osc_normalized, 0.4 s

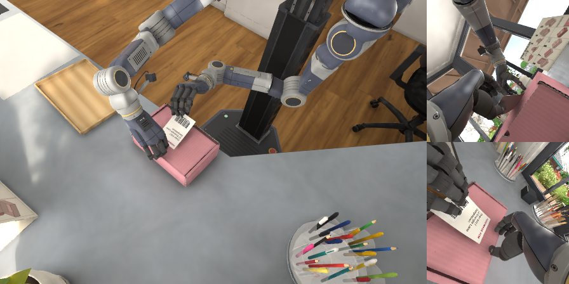R 572 -57 842, 0 0 -100, -3 100 0, 36, tips 15 21 125, 21 72 125, 4 72 125, -13 73 122, -28 74 109. L 452 -74 879, 83 39 -40, -51 25 -82, 26, tips 13 -22 124, 21 -64 125, 4 -63 125, -12 -64 122, -27 -66 109. Base. Camera 807 282 1554, -45 -26 -86, -65 75 11

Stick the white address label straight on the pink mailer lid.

[0.000, 0.000, 0.000, 0.000, 0.000, 0.000, 0.26, -0.004, 0.006, -0.007, 0.000, 0.000, 0.000, 0.000, 0.000, 0.000, 0.000, 0.000, 0.000, 0.000, 0.000, 0.000, -0.015, 0.009, 0.007, 0.000, 0.000, 0.000, 0.53, 0.005, -0.016, 0.001, 0.000, 0.000, 0.000, 0.000, 0.000, 0.000, 0.000, 0.000, 0.000, 0.000, 0.000, 0.000, 0.000, 0.000, 0.000]
